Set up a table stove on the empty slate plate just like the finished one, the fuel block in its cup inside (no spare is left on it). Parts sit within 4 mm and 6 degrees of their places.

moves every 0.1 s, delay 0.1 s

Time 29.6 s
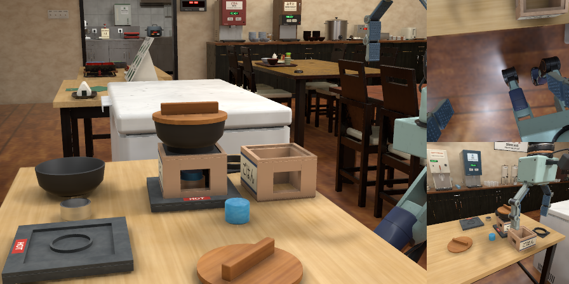C513 R584519484500600501460500591138e637434553

hold
R500497500
R500491500e500491500
R500483500e500482500
R500477500e500478500
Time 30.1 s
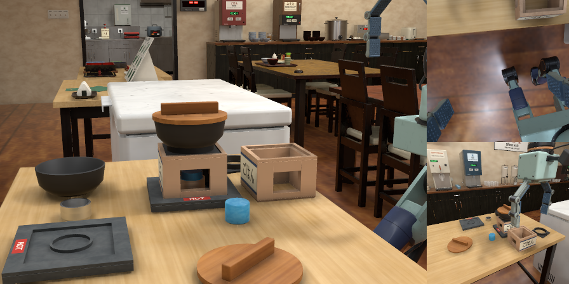C513 R584515484500600500460500591138e637430553

R500474500e500479500
R500476500e500479500
R500479500e500479500
R500481500e500479500
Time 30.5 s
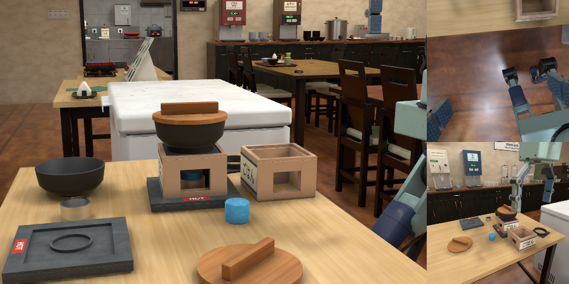C513 R584504484500600500460500591138e637421553

R500483500e499479499
R500489500e499482499
hold
hold
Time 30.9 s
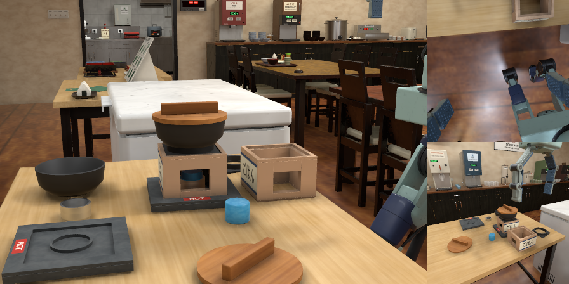C513 R584499484500600500460500591138e636414553

hold
hold
hold
B501501500
B505504500
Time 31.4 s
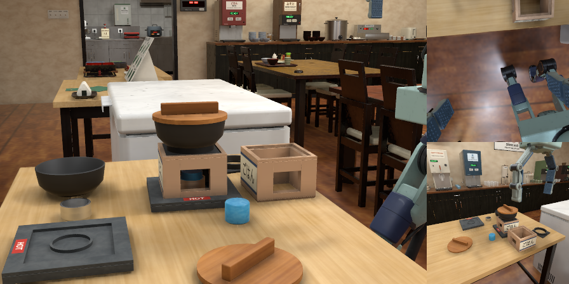C513 R584499484500600500460500591138e636414552

B511509500
B518515500
B525520500
B531525500
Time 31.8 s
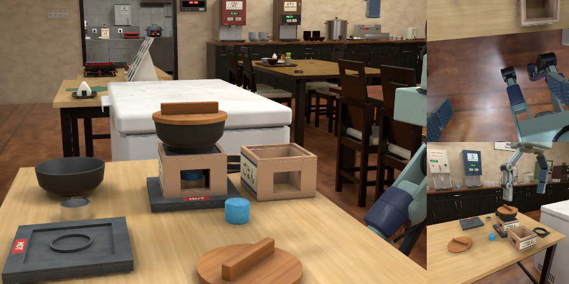C513 R579499475500600500460500591138e632414544

B535528500
B538531500
B541533500
B543535500
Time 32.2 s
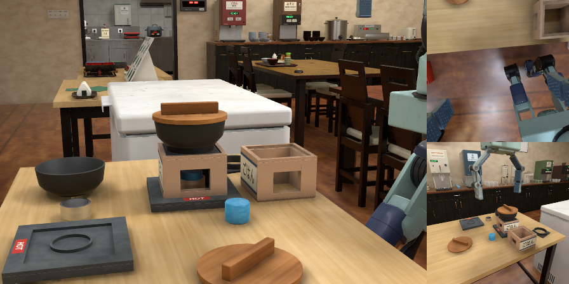C513 R570499456500600500460500591138e622414525

B544536500
B543535500
B542534500
B539532500
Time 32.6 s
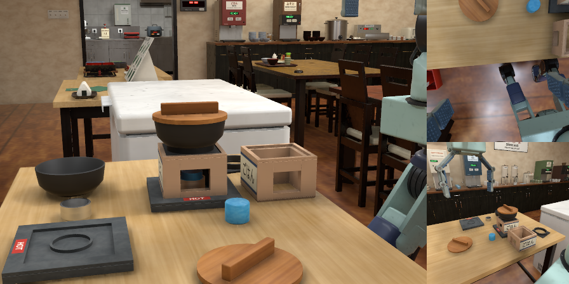C513 R560499436500600500460500591138e614414508

B536529501
B532526501
B526521500
B521517499
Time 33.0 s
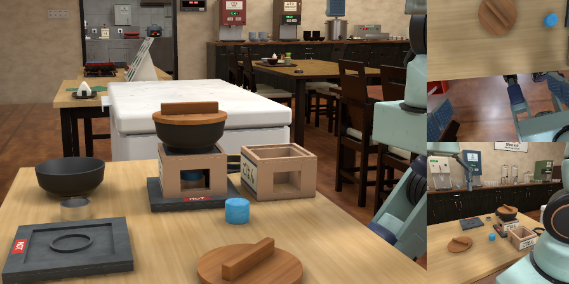C513 R550499417500600501459500591138e603414486

B515512500
B508506500
hold
hold
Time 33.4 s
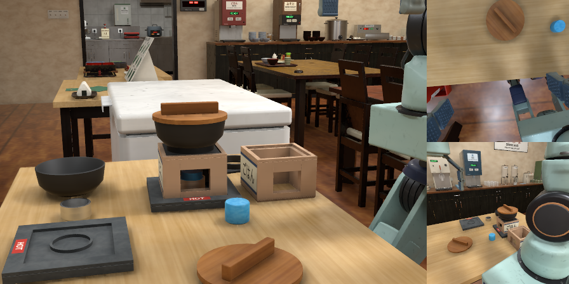C513 R547499412500600501460500591138e600414481

hold
hold
R493503502500502500500
R486506504500505500500
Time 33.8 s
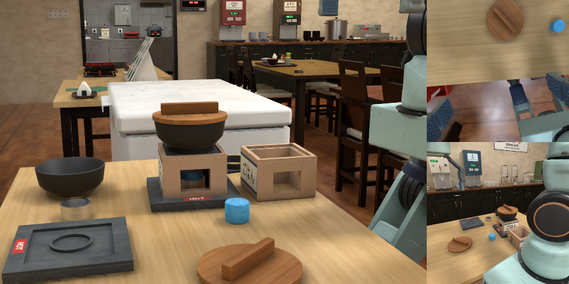C513 R547500413500600500461500592138e600414481

R477509507500508500500
R471511510500511500500
R467513511500512500500
R467513511500512500500
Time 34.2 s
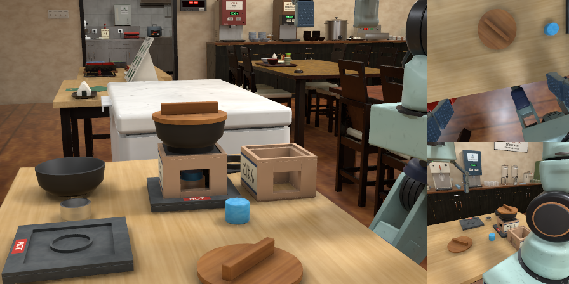C513 R534504417501600500475500597138e595415477

R468513511500512501500
R468513511500512501500
R467513511500512501500
R467514510500511501500
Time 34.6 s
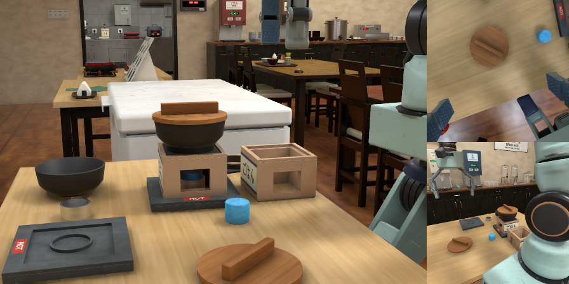C513 R520510422501600500494500600138e587416473

R468513510500511500500
R468513511500512500500
R467513511500512501500
R468512511500512501500
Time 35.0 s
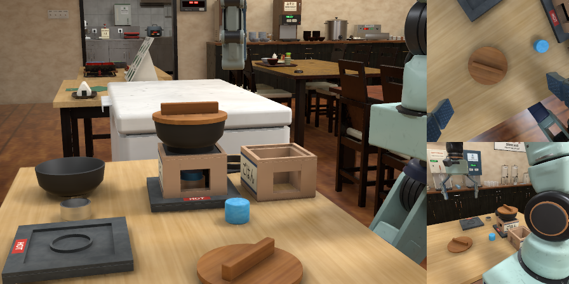C513 R506516426501600500511500599138e577420468

R467512511500512501500
R467513510500511501500
R468513510500511501500
R468513510500512501500
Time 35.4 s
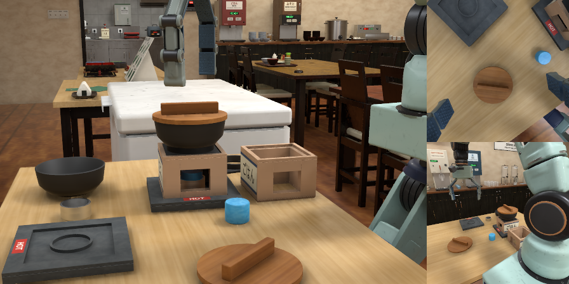C513 R491522431501600500529499596138e567424465

R468513511500512501500
R468513511500511501500
R471512510500510501500
R474510509500509501500
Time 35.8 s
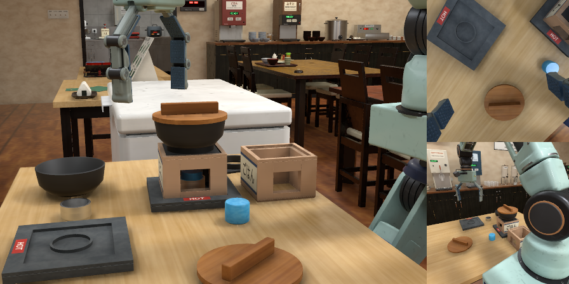C513 R477527435501600501545499589138e556431462

R481507506500507501500
R488504504500504500500
hold
R499501501500501501500
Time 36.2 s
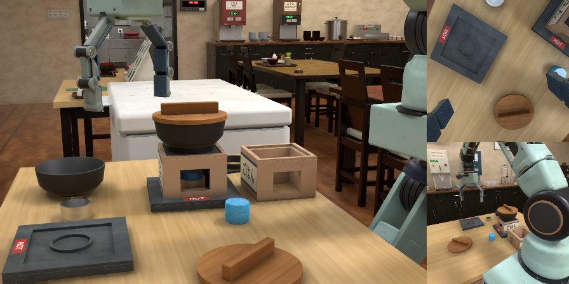C513 R471530437501600501552499586138e552434461

hold
hold
R496503503500502500460
R492507508500506500460
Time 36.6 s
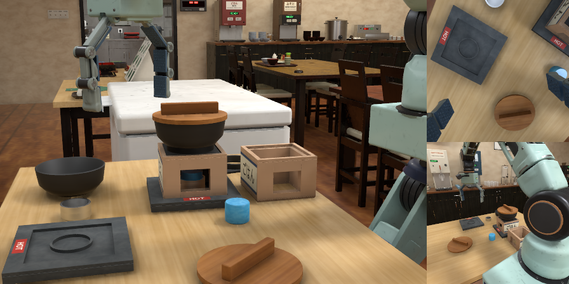C513 R471530438500600501553499585137e551435461

R486511514500511500460
R482514518499514500460
R481516519499516500464
R481516519500516500500
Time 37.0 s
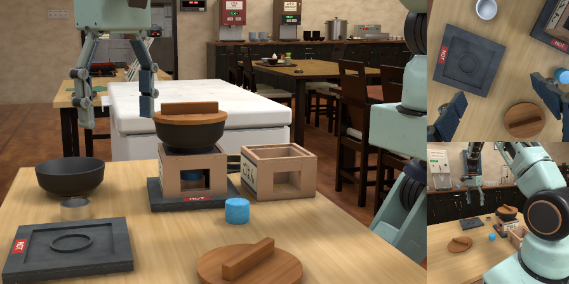C513 R464536445501600500569500572087e545439462

R481516519500516500500
R481516519500515501500
R481515520500515501500
R482515520500516501500
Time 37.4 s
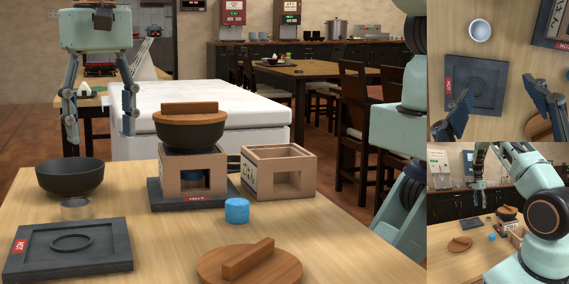C513 R455543453501600500584500554080e538446463

R481516519500516500500
R482515518500515500500
R483514517500513501500
R486512515500512501500
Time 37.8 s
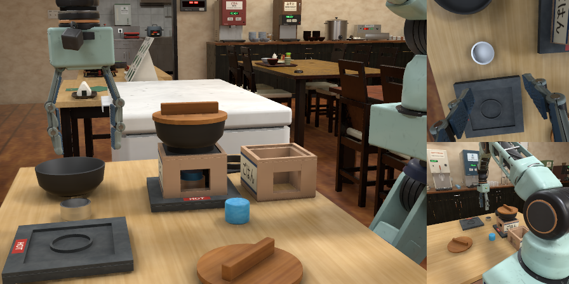C513 R447549462501600499594499533080e531454465

R489509511501509500500
R493506507500505500500
R497503503500502501500
R499500501500501501500
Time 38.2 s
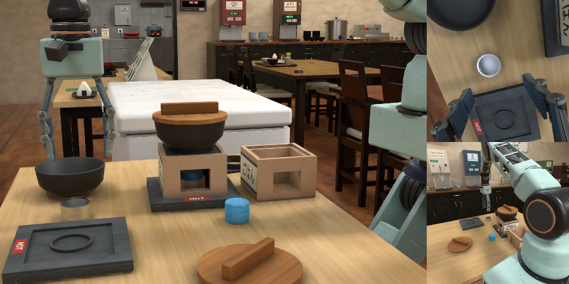C513 R444552465501600500597499524080e528458466

hold
hold
R499504501500500500492
R497510502
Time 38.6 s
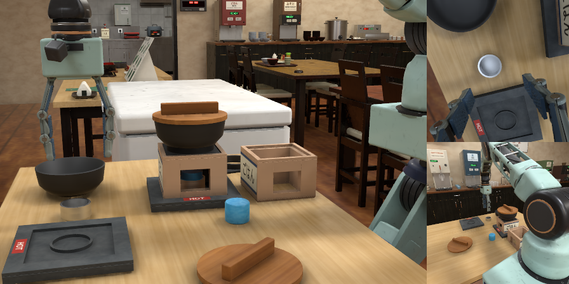C513 R444553465500600500597500524080e528459466

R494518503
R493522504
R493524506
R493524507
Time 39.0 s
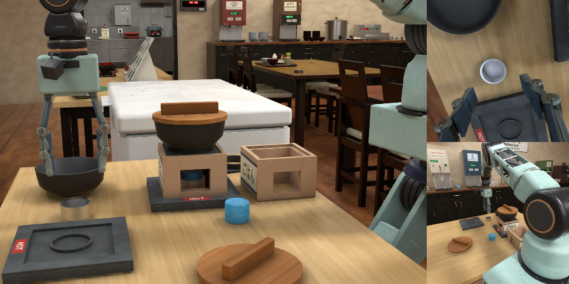C513 R441562467501600500597499524072e524465467

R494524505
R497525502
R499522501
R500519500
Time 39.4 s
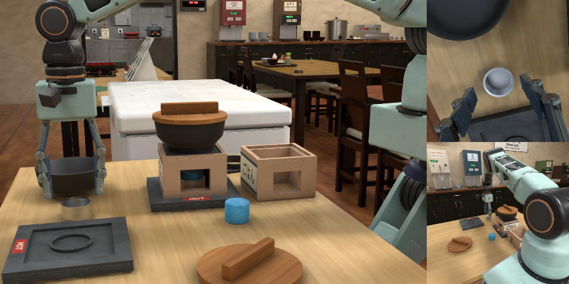C513 R439571468501600500597499524072e522470468

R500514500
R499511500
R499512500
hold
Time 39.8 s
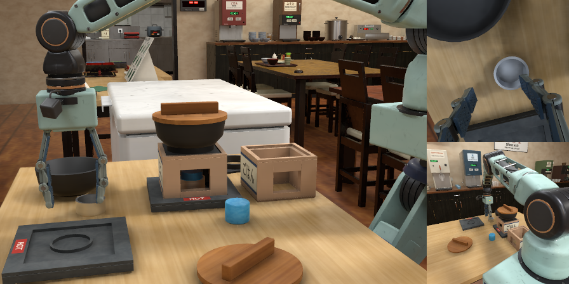C513 R440574469502600500597498524073e520474468

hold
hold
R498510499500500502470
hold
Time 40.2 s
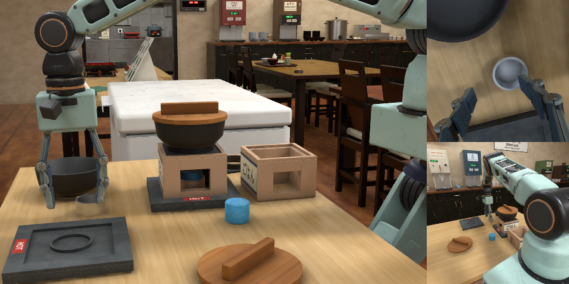C513 R440575469503600501597497524072e520474468

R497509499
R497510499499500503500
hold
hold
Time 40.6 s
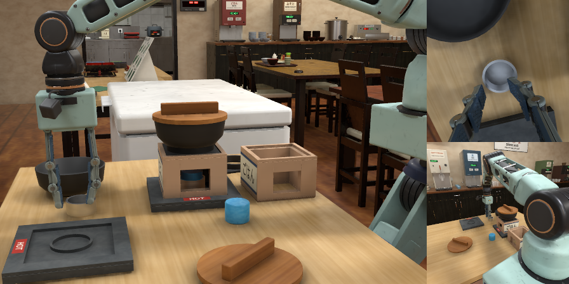C513 R440574469502600500597498524044e520474468

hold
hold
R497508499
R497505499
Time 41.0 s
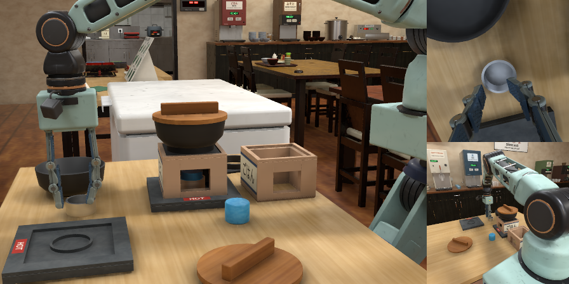C513 R440574469502600500597498524043e520473468

R499499499
R500493500499500501536
R500489502
R500488504500500501500
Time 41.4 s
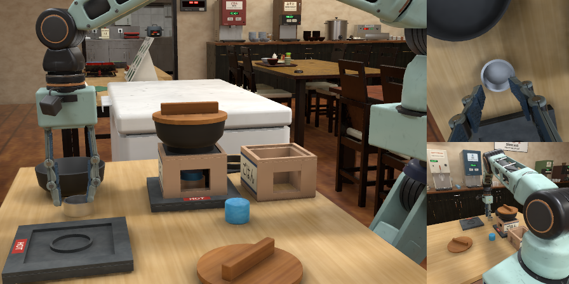C513 R439572469501600499597499524057e521471468

R501491506
R502493507
R501496507
R500497505
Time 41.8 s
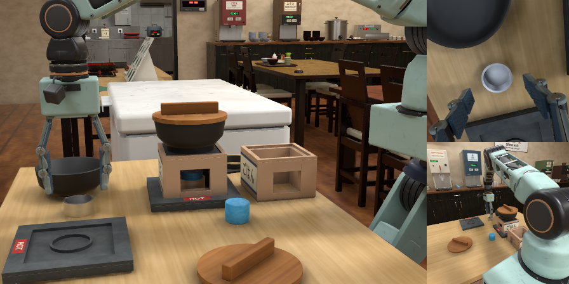C513 R440568472500600500597500524081e522468469

hold
hold
hold
R500503500
R499507501
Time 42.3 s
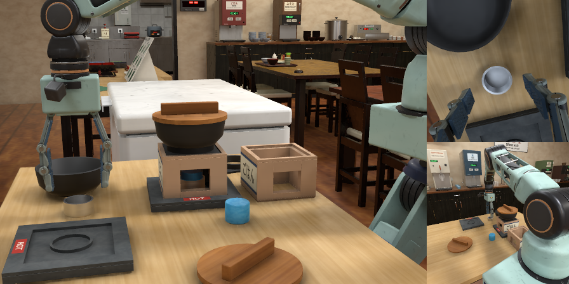C513 R440569472500600500597500524081e522468469

R499512501
R498514501
R499515501
R499513500
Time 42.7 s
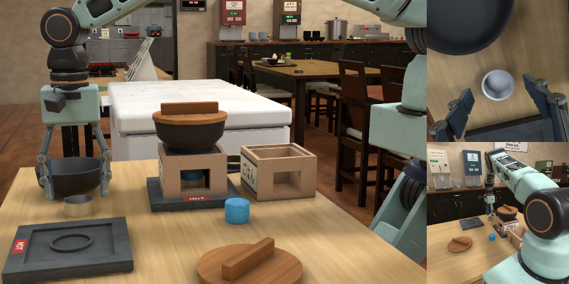C513 R439574473500600500597500524081e521471470

R499509500
R499506500
R500503500
hold
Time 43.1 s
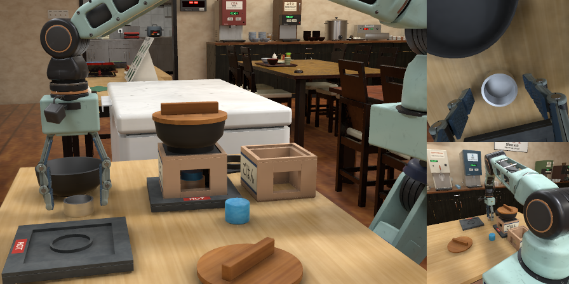C513 R439577473500600500597500524081e520473470

hold
hold
R500500500500500500463
hold
hold
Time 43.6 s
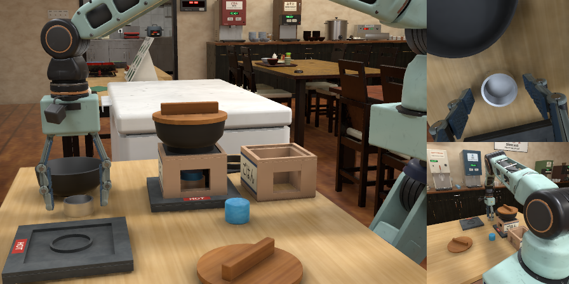C513 R439577473500600500597500524074e520473470

hold
hold
hold
hold
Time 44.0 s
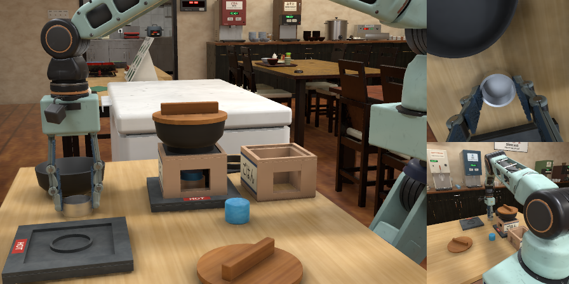C513 R439577473500600500597500524050e520473470

R500500500500500500491
hold
hold
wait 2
R500494499
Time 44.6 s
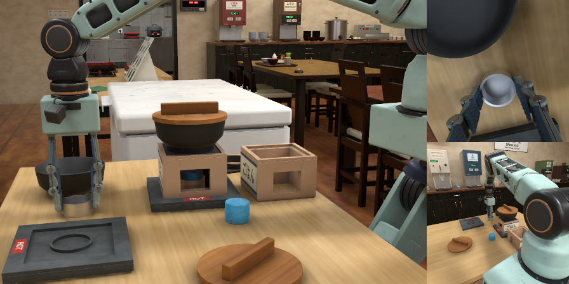C513 R439577473500600500597500524050e520473470

R501488496
R502480493
R503476489
R503479481
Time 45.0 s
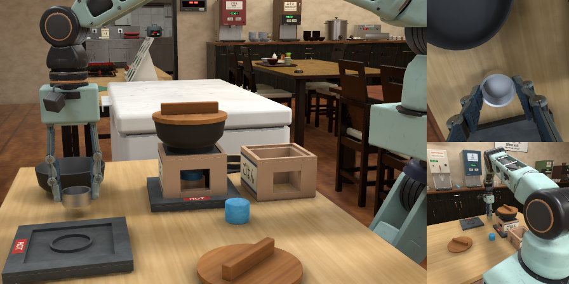C513 R440569470500600500597500524050e522468468

R504487474
R505492470
R506495470
R506498470
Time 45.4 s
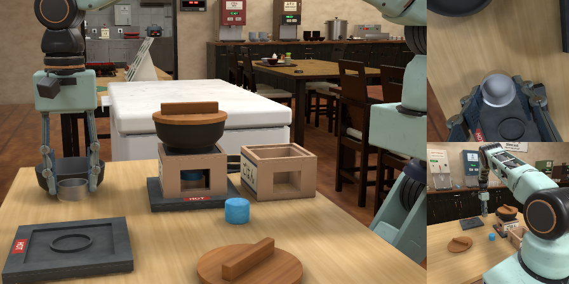C513 R442565459500600500597500524050e524466464

R507500469
R507500469
R507501469
R507501469
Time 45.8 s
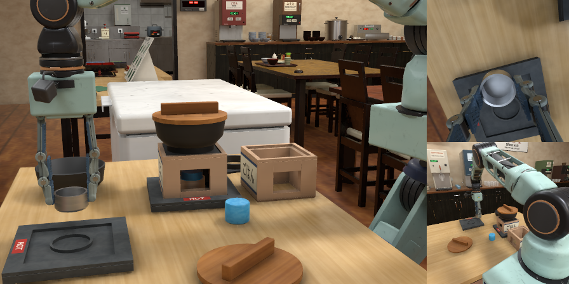C513 R445565443500600500597500524050e527466455

R506502470
R505507475
R504513481
R503512488
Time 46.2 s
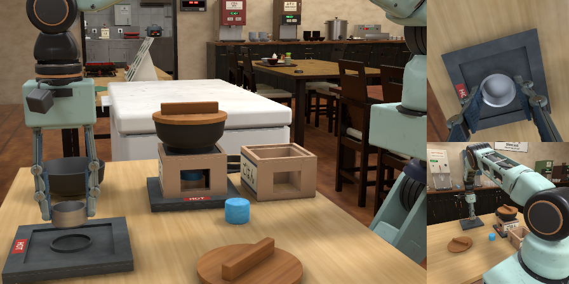C513 R448568432500600500597500524050e528469450

R502507492
R501504496
hold
hold
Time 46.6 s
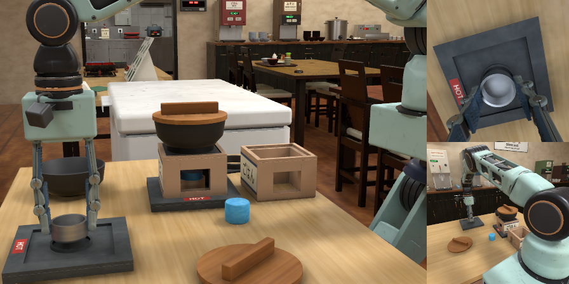C513 R448570430500600500597500524050e528470449

hold
R500501500
R501503501
R501505501
R501506500
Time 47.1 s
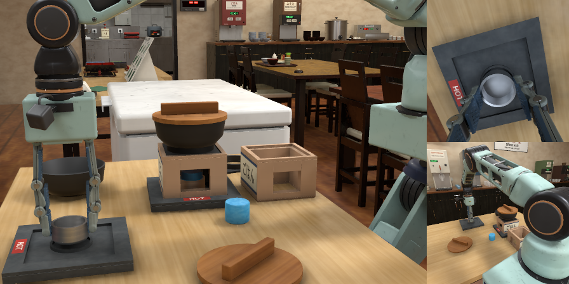C513 R448571431500600500597500524050e528470449

R500506500
R500506500
R500504501
hold
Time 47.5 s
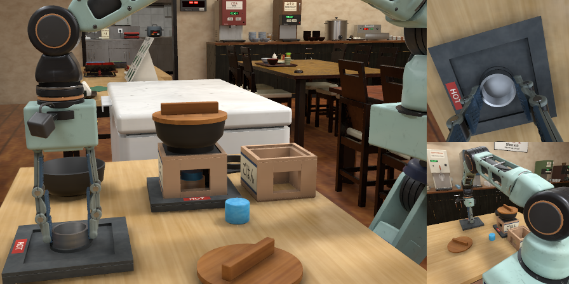C513 R448574431500600500597500524050e528471449

R500503500
hold
hold
R501503500500500500524
hold
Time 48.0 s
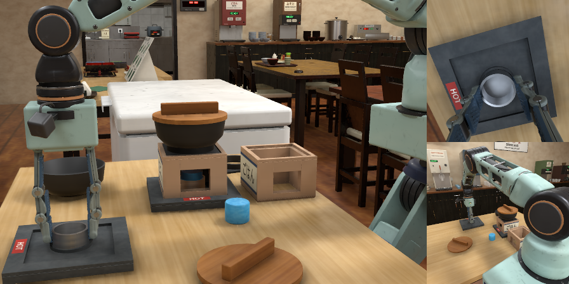C513 R448574431500600500597500524050e528471449

R500501500
hold
hold
hold
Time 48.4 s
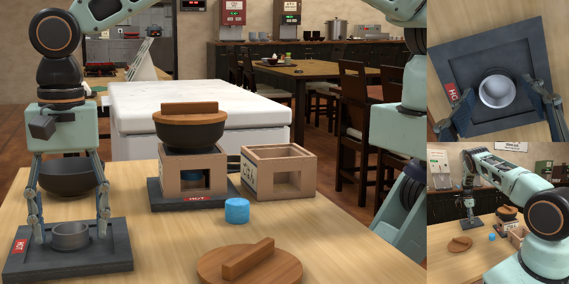C513 R449574431500600500597500524074e528471449

R500497500
R500492500
R501485501
R502479501
R506478503
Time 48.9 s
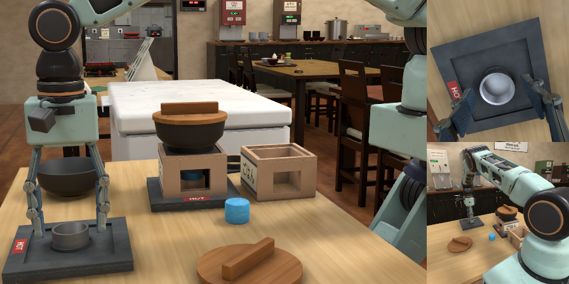C513 R449570431500600500597500524074e529468449

R511483505
R512489506
R509493505
R505496504
